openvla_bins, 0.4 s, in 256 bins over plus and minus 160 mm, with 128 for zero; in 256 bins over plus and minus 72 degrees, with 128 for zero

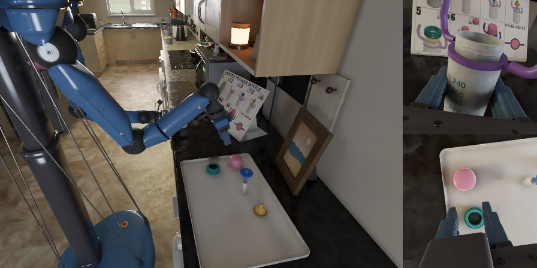R 99 20 938, 32 75 58, 28 51 -81, 38. L -110 -102 1329, 97 -3 23, 21 52 -83, 60. Base. Camera 682, 1 -85 -53

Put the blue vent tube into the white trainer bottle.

163 168 73 129 146 133 102 128 128 128 128 128 128 138 128 128 128
